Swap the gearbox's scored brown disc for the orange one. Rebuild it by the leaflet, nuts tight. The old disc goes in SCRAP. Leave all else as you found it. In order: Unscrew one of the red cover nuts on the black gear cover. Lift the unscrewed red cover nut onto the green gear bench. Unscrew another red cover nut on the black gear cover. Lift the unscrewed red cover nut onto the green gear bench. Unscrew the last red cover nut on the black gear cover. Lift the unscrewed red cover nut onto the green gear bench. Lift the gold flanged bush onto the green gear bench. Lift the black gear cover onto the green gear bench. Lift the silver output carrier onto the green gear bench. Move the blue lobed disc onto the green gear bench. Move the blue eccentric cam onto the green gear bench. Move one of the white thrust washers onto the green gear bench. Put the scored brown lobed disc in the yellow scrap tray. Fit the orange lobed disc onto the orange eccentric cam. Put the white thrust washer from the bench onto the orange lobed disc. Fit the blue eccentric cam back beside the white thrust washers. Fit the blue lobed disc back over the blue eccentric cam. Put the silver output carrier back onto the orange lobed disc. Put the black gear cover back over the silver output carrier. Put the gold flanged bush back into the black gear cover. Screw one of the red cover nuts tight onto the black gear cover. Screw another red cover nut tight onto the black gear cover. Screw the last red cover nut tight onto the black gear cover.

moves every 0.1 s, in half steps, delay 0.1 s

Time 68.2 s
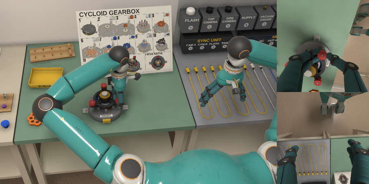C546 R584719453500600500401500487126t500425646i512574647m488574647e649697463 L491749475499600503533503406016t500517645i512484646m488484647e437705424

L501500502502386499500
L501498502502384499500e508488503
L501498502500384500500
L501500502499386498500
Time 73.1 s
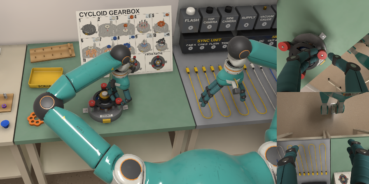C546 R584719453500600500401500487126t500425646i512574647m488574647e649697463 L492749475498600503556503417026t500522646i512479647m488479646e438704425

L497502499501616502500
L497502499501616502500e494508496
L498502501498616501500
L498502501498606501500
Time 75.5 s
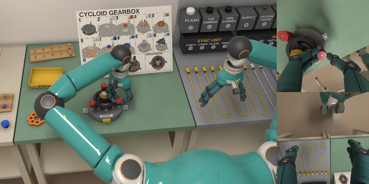C546 R584719453500600500401500487126t500425646i512574647m488574647e649697463 L492749476497600501593503465016t500517645i512484646m488483646e438704425

L499498503500384500500
L498498501500386500500e504488499
L498500501500386500500
L498500501502386499500
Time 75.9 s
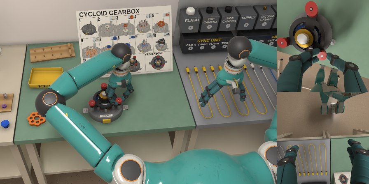C546 R584719453500600500401500487126t500425646i512574647m488574647e649697463 L492749476497600498587504549016t500517645i512484646m488483646e440701426

L498498501500386500500
L497498499500384500500e502486493
L497500499500384500500
L497500499500386500500
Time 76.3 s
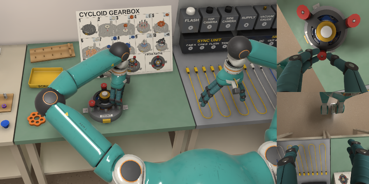C546 R584719453500600500401500487126t500425646i512574647m488574647e649697463 L491749476499600496518504598016t500517645i512484646m488483646e440699425

L497498499500386500500
L499498498500386500500e498488488
L499500498502386499500
L499500498502384499500
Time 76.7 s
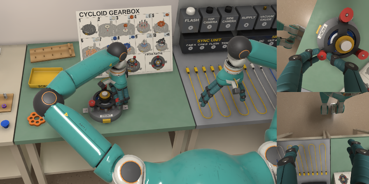C546 R584719453500600500401500487126t500425646i512574647m488574647e649697463 L491749476502600497437504577016t500517645i512484646m488483646e440698423

L499498498499384498500
L499498498499386498500e497488486
L501500497500386500500
L502500499500394500500
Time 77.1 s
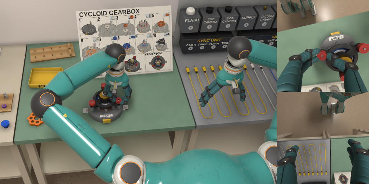C546 R584719453500600500401500487126t500425646i512574647m488574647e649697463 L491749476504600500400504501016t500517645i512484646m488483646e439696420

L500500500500434500500
L500500500500476500500
hold
hold
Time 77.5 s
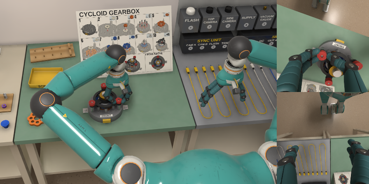C546 R584719453500600500401500487126t500425646i512574647m488574647e649697463 L491749475503600501408503461016t500517645i512484646m488483646e439695419

L501498502500504500500t500488495i500509497m500508497
L501498502500514500500t500496499i500503499m500503499
L501498502500548500500t500501500i500499500m500499500
L499498503500584500500t500502500i500498500m500498500e501502504
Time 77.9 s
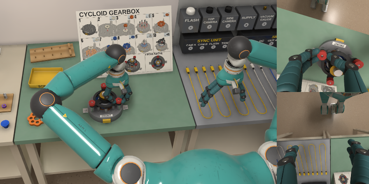C546 R584719453500600500401500487126t500425646i512574647m488574647e649697463 L491749476503600501405503470017t500518645i512484647m488483646e439695420

L501498502500604500500t500503500i500497500m500496500
L501498502500612500500
L501500502500614500500m500499500
L501500502501616502500i500499500e504504509
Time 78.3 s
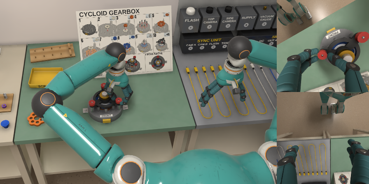C546 R584719453500600500401500487126t500425646i512574647m488574647e649697463 L491749476503600498412504547024t500521646i512481647m488480646e439697421

L501500502501616502500t500501500i500499500m500499500
L503500501500616500500i500499500
L502500499500616500500i500499500
L502500499501614502500e505502507
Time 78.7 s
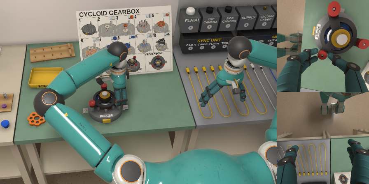C546 R584719453500600500401500487126t500425646i512574647m488574647e649697463 L491749476501600497481504598025t500522646i512480647m488479646e440699424

L502500499501614502500
L502500499500616500500
L502500499498616501500
L502500499498616501500e501502504
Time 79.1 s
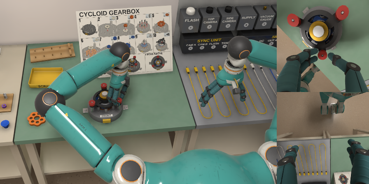C546 R584719453500600500401500487126t500425646i512574647m488574647e649697463 L491749476498600497563503578026t500522646i512479647m488479646e440700425

L502500499500616500500
L501500497500614500500
L500500496500614500500
L499500498500616500500
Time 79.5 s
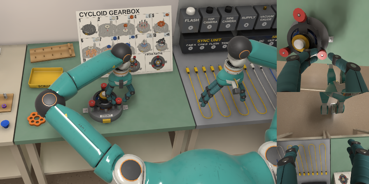C546 R584719453500600500401500487126t500425646i512574647m488574647e649697463 L492749476497600499600503501026t500522646i512479647m488479646e440702426

L497500499500616500500e493506494
L499500498500614500500
L499500498500614500500
L497502499501616502500e494508496
